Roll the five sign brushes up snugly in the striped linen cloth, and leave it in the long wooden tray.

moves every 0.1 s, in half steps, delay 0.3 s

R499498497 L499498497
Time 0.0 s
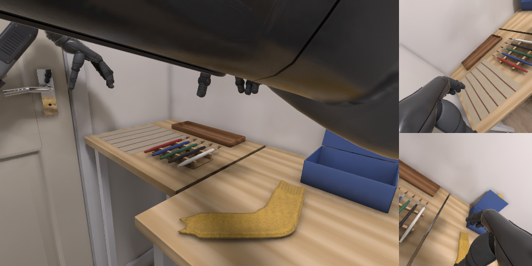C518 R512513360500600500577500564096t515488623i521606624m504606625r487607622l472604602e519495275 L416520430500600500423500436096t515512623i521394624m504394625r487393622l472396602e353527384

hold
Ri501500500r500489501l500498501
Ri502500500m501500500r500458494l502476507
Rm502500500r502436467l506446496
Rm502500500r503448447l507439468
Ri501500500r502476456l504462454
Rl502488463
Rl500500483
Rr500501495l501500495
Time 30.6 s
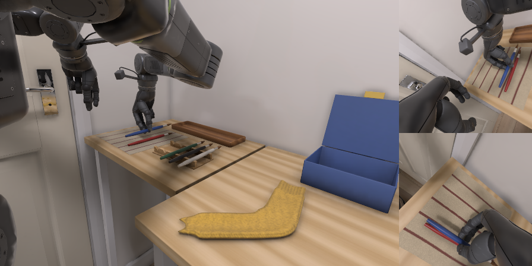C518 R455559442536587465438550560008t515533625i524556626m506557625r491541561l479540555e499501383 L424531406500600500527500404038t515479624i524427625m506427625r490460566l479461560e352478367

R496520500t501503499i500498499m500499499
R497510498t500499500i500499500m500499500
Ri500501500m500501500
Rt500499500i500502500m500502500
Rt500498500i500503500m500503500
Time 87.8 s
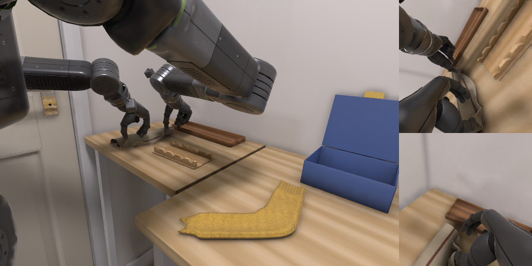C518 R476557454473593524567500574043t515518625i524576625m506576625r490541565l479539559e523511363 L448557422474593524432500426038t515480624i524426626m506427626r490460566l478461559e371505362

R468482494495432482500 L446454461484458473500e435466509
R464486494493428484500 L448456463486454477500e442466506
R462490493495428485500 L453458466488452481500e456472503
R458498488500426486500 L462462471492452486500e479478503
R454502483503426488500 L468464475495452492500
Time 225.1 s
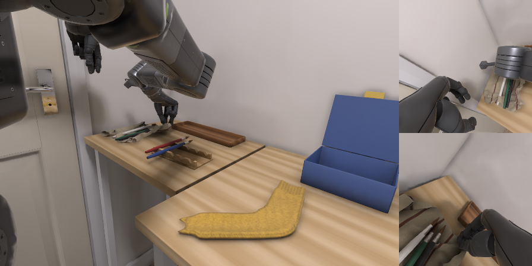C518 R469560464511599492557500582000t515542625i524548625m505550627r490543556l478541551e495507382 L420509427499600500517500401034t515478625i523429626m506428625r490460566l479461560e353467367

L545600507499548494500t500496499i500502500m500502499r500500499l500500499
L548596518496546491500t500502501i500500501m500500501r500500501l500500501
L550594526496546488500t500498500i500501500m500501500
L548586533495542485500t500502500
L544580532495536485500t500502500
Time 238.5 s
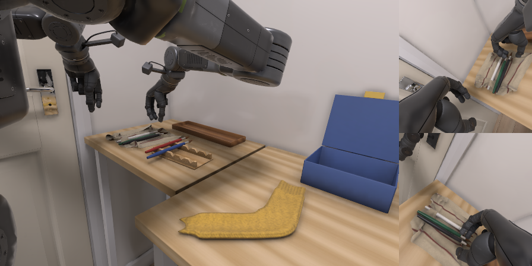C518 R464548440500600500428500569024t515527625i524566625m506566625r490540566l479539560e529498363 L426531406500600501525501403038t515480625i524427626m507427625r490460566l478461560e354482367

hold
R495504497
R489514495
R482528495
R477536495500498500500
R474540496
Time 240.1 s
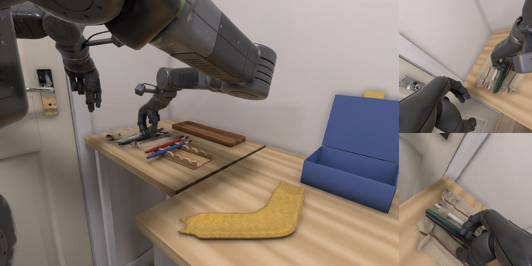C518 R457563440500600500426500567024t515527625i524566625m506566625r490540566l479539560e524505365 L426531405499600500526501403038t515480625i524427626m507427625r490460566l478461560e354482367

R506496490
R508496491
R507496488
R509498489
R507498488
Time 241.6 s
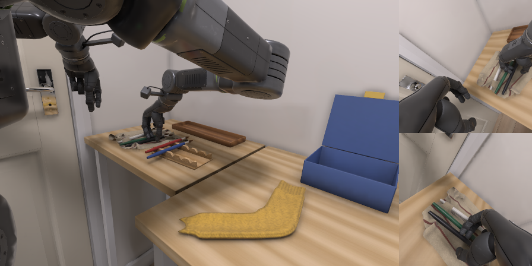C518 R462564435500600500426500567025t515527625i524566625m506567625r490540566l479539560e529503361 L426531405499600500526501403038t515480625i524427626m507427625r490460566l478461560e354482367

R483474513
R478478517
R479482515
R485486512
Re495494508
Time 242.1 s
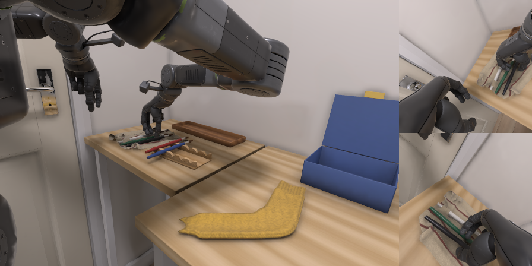C518 R461560437500600500426500567024t515527625i524566625m506566625r490540566l479539560e528503362 L426531405499600500526501403038t515480625i524427626m507427625r490460566l478461560e354482367

hold
hold
R498498496
hold
R498498496498500499500t500501500i500499500
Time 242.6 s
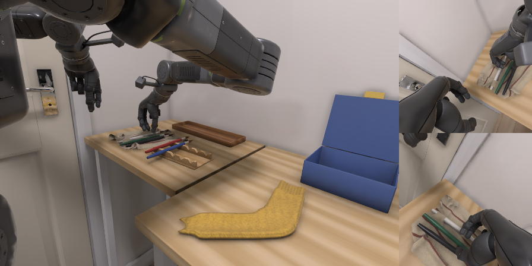C518 R458557439501600500426500567024t515527625i524566625m506566625r490540566l479539560e526502365 L426531405499600500526501403038t515480625i524427626m507427625r490460566l478461560e354482367

R500498496496500495500
R502500494490502489500t500502500i500501501m500499500
R503504492486504484500t500506499i499499500m500497499r500500499l500500499
R503506492481506481500t500502500i500498500m500498500r501500500l500499500
R502506489481506481500t500502500m500499500l500500499
R503506492483506482500t500505498i500496499m500497499r500501499l500500499
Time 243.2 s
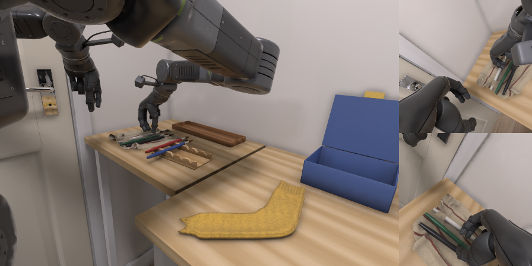C518 R458558439504600497426505567023t515528624i524566625m506566625r490540566l479539560e525502366 L426531405499600500526501403038t515480625i524427626m507427625r490460566l478461560e354482367

R503508492490504486500t499500500i499500500m500499500r499500500l500501500
R500510496494502491500t500504499i499498499m500498499r499500500
R499512494t501508498i499496499m500496499r500500497l500500498
R499512497t500499501i501500501m500499501r500500501l500500501
R499510497t500499501i501501501m500500501r500500501l501500501
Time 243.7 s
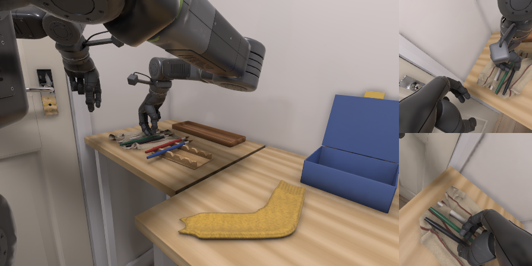C518 R460560437517597483431524568014t515534623i524563625m506562625r490540565l479539559e519501371 L426531405499600500526501403038t515480625i524427626m507427625r490460566l478461560e354482367

R499504497t500503500i500499500m500498500r500501500l501500500
R502500494t500497501i500499500m500501500r500500501l501500500
R504496493
R506496490i500501501l500500501
R509494489i500501500
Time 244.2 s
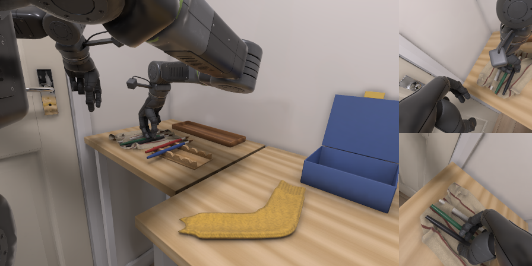C518 R460563436519597482432526568011t515535624i524562625m506561625r490540566l479539559e519502371 L426531405499600500526501403038t515480625i524427626m507427625r490460566l478461560e354482367

R509494489t500499500
R509496489
R509498486
R509498486
R510498488
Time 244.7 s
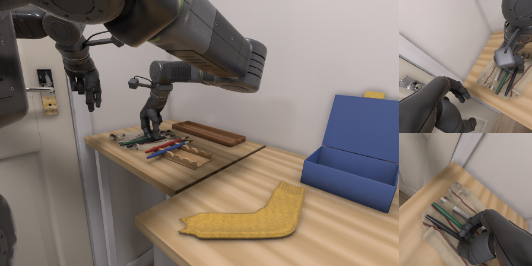C518 R462562435519597482432526568015t515532625i524562625m506562625r490540566l479539560e521502369 L426531405499600500526501403038t515480625i524427626m507427625r490460566l478461560e354482367

R509498489
hold
R502494494
R500488496
R492484502504500505500
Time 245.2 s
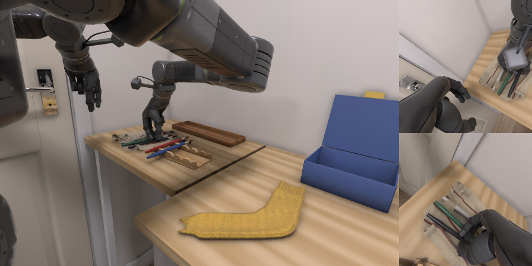C518 R464562432519597482432526568015t515532625i524562625m506562625r490540566l479539560e523501367 L426531405499600500526501403038t515480625i524427626m507427625r490460566l478461560e354482367

R477482509510502511500
R466486516516504515500
R462488519518506516500
R462490519520506517500
R462488519519504519500
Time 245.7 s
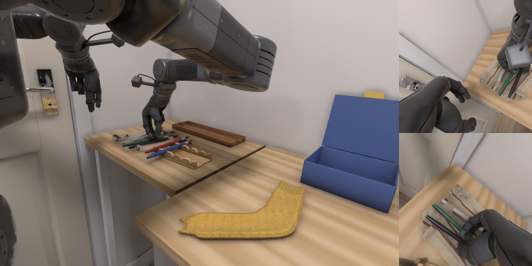C518 R463560433515598484431522569015t515532625i524562625m506562625r490540566l479539560e524501367 L426531405499600500526501403038t515480625i524427626m507427625r490460566l478461560e354482367

R470490514516504515500
hold
hold
hold
hold
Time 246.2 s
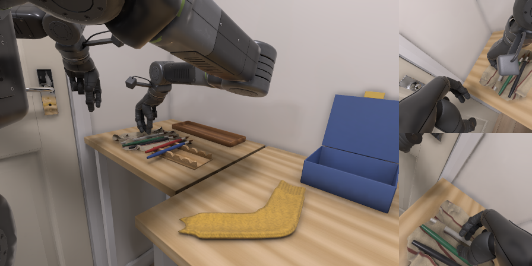C518 R454558438501600498433502574015t515532625i524562625m506562625r490540566l479539560e524503366 L426531405499600500526501403038t515480625i524427626m507427625r490460566l478461560e354482367

R499502490500502500500
R499506483500506500500
R499514476500508500500
R498518473500510500500e512500489
R498524477
R500524486500504500500
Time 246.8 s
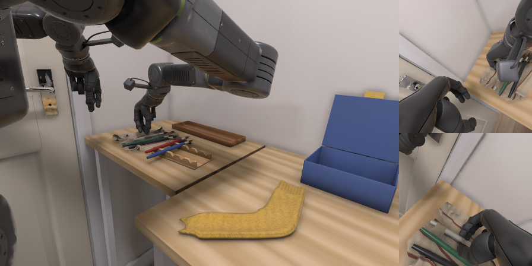C518 R454559437500600500434500575015t515532625i524562625m506562625r490540566l479539560e525504365 L426531405499600500526501403038t515480625i524427626m507427625r490460566l478461560e354482367

R499520494
R499514497
hold
hold
hold
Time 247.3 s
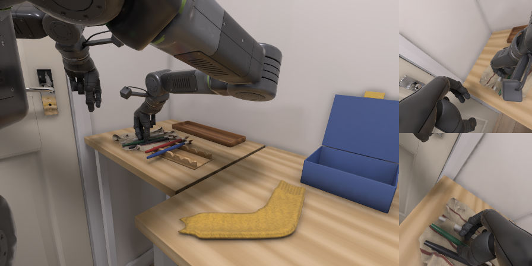C518 R454564434500600500438500579015t515532625i523561625m506562625r490540566l479539560e526505363 L426531405499600500526501403038t515480625i524427626m507427625r490460566l478461560e354482367

Rt500506500i500496500m500495500
hold
Rt500506500i500495500m500495500
Rt500501500i500495500m500499500
R498500499t500506498i500498499m500497499r500500499
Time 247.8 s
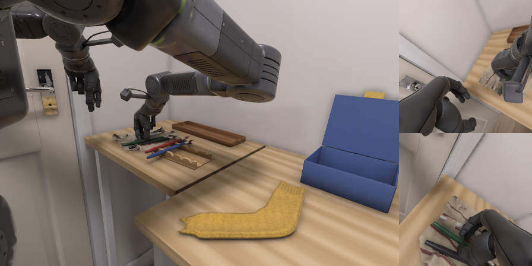C518 R454566433500600500438500579014t515533625i524561625m506561625r490540566l479539560e526505363 L426531405499600500526501403038t515480625i524427626m507427625r490460566l478461560e354482367

Rt501511497i499496499m500495498r500500497l500500497
Ri499496498
Rr500500497
Rr500500497l501501498
Rm499495498r500500497l501501498
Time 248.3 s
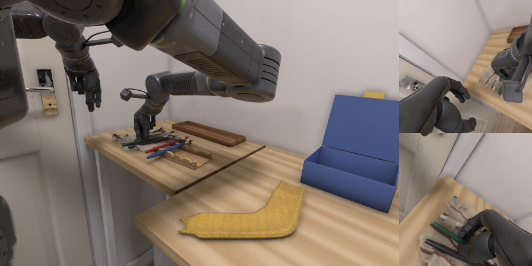C518 R454565434500600500438500579008t515535625i524558625m507558626r490540565l479539559e526505363 L426531405499600500526501403038t515480625i524427626m507427625r490460566l478461560e354482367

hold
Rr500500497l500500498
hold
R498498496r500501498l500500498
R498494496
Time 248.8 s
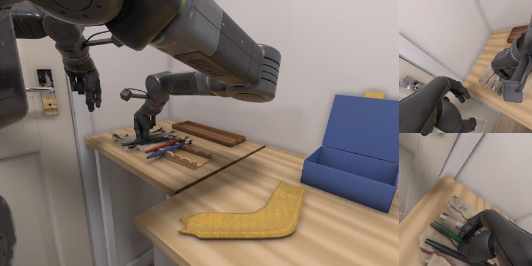C518 R454565434500600500438500579007t515536625i524558625m506558626r490540561l479540555e526505363 L426531405499600500526501403038t515480625i524427626m507427625r490460566l478461560e354482367

R499484497
R502470497r500501499l500501499
R506458490
R516454479500498500500
R531458470500494500500
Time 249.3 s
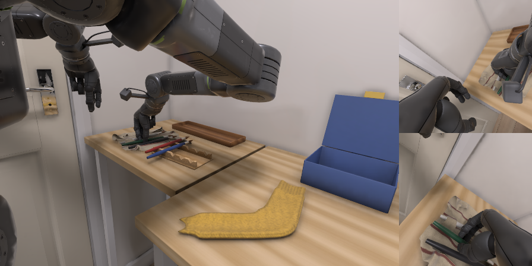C518 R454565433500600499438500578007t515536625i524558625m506558626r490541558l479540553e526505363 L426531405499600500526501403038t515480625i524427626m507427625r490460566l478461560e354482367

R548468457500488500500
R562478447500482500500
R569488439500480500500
R574492435500480500500
R575498434500482500500
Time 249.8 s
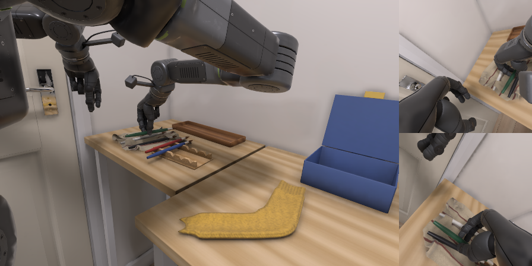C518 R460556428500600500435500576007t515536625i524558625m506558626r490541558l478541552e533499358 L426531405500600500526501403038t515480625i524427626m507427625r490460566l478461560e354482367

R573502437500486500500
R569508439498492499500
R558510449498496499500
R544508459 L497498498
R525506475
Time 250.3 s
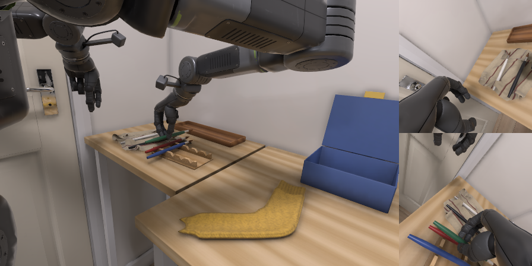C518 R478555413500600501424500565007t515536625i524558625m506558626r490541558l478541552e545488341 L426531405499600500526501403038t515480625i524427626m507427625r490460566l478461560e354482367

R510502488
hold
hold
hold
hold
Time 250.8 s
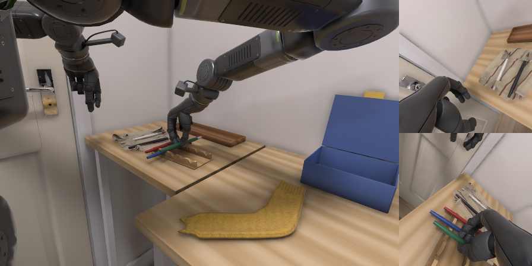C518 R487557405500600500423500564007t515536625i524558625m506558626r490541558l478541552e549480333 L426531405499600501526501403038t515480625i524427626m507427625r490460566l478461560e354482367

R498508499500498500500
R498520499
R499528497500496500500
R499526497t500508498i499497499m500496499r500501500
Rt500503500i500499500m500499500
R498504499t500499500i500501500m500501500r500499500
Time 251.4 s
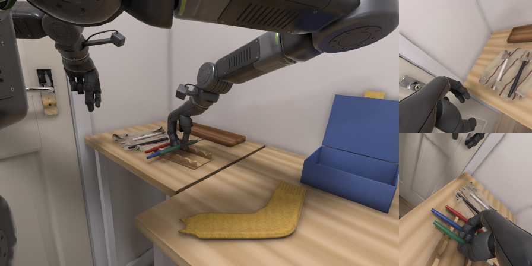C518 R488559405500600500422500563007t515536625i524558625m506558626r490541558l478541552e549481333 L426531405499600500526501403038t515480625i524427626m507427625r490460566l478461560e354482367

R498500499t500499500i500502500r500499500
Rt500498500i500502500m500502500
Rt500498500i500503500m500503500
Rt501494499i500506500m500507500r500500501l500499501
Rt501495499i500504500m500508500r500499504l501498503
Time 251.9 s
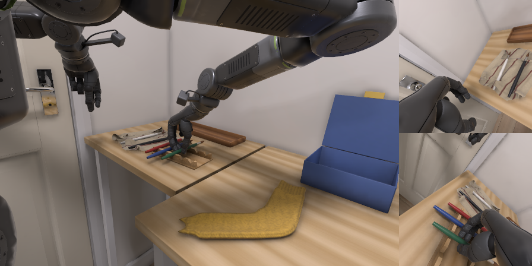C518 R488562405500600500422500562010t515534626i524559625m506559626r490541558l478541552e548482334 L426531405499600501526501403038t515480625i524427626m507427625r490460566l478461560e354482367

Rt500497499i500502500m500507500l500499503
Rm500505500l501498503
R497496498t500501500r500500502l501499503
R497488498r500500502
R494478501i500499500r500500502l500500502
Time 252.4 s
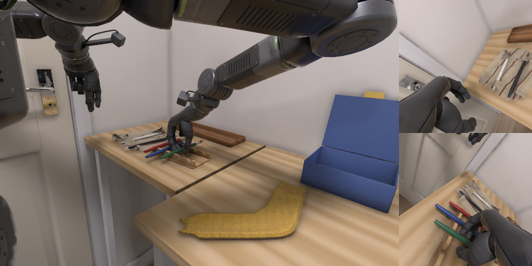C518 R488562405500600500422500562021t515529625i524564625m506565625r490540561l478540555e548482334 L426531405499600500526501403038t515480625i524427626m507427625r490460566l478461560e354482367

R487468513500502500500m500498501r500500502
R472462525500506500500m500497500r500500502l500500502
R451466547500510500500m500497500
R433476564500514500500r500500501
R422488579500516500500m500499500e457558579
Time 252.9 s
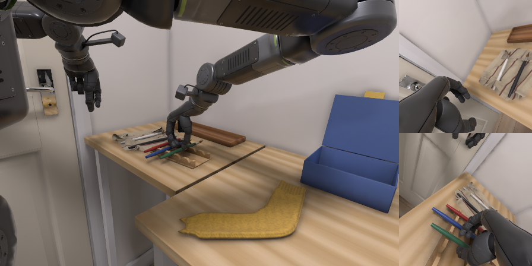C518 R486558407500600500422500563021t515530625i524564625m506567626r491540564l479539558e548482334 L426531405499600500526501403038t515480625i524427626m507427625r490460566l478461560e354482367

R421498580501516498500m500499500e452552581
R427506575501512498500
R436514561
R453516544
R471512527
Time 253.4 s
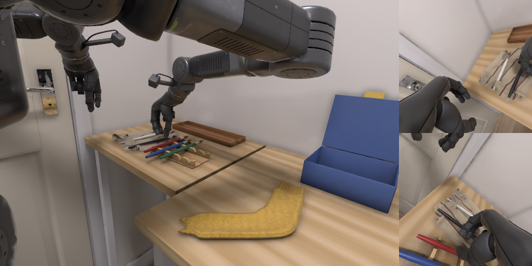C518 R470555423500600500430500572019t515530625i524563625m506564625r491540566l479539559e541492348 L426531405499600500526501403038t515480625i524427626m507427625r490460566l478461560e354482367

R485504512
R493500503502502501500
hold
hold
hold
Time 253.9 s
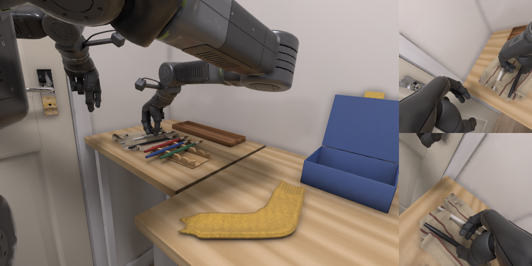C518 R462558432500600499431501573019t515530625i524563625m506564625r491540566l479539559e532500359 L426531405499600500526501403038t515480625i524427626m507427625r490460566l478461560e354482367

R499512497
R499526497
R499536497
R498534499
R498522499
hold
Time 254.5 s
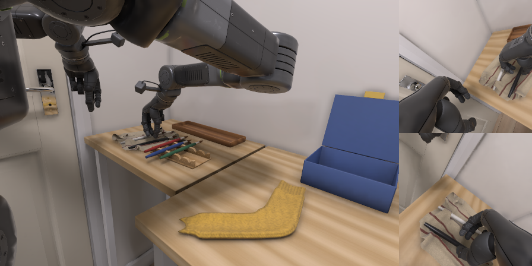C518 R462561432500600500432500573019t515530625i524563625m506564625r491540566l479539559e531501359 L426531405499600500526501403038t515480625i524427626m507427625r490460566l478461560e354482367

hold
Rt500504500i500497500m500497500
Rt500506500i500495500m500495500
Ri500495500m500495500
Rt500506500i500494500m500495500
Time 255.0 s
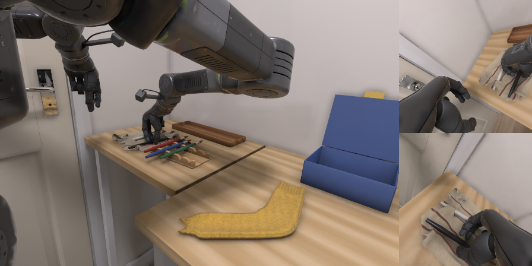C518 R462566432500600500432500573019t515530625i524563625m506564625r491540566l479539559e531503359 L426531405499600500526501403038t515480625i524427626m507427625r490460566l478461560e354482367

Rt500506500i500494500m500495500
Rt500501500i500498500m500497500
R498500496t500508498i499496499m500496499
Rt500511497i499494498m500495498r500500497l500501498
Rl501500497
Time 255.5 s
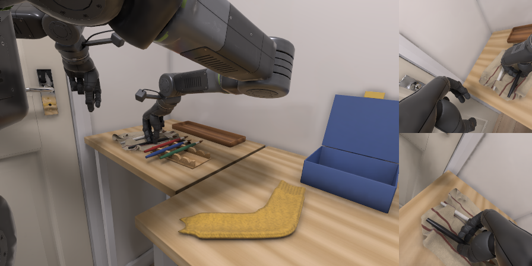C518 R462565432500600500432500573008t515534625i524557626m506558626r491540566l479539559e531503359 L426531405499600500526501403038t515480625i524427626m507427625r490460566l478461560e354482367

hold
Rt501510497r500500497l500500498
hold
hold
Rr499501498l500501498
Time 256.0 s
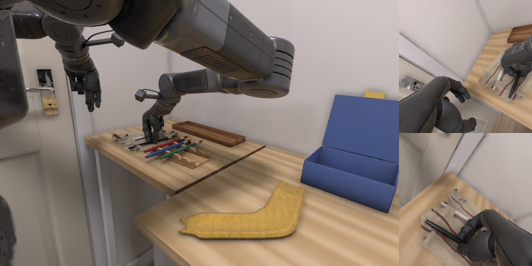C518 R462565432500600500432500573007t515535625i525556626m507557626r491540563l479539557e531503359 L426531405499600500526501403038t515480625i524427626m507427625r490460566l478461560e354482367

hold
hold
hold
hold
hold
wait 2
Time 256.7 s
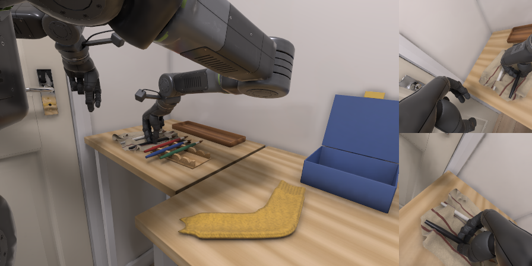C518 R462565432500600500432500573007t515535625i525556626m507557626r490541559l478540554e531503359 L426531405499600500526501403038t515480625i524427626m507427625r490460566l478461560e354482367

hold
hold
hold
hold
hold
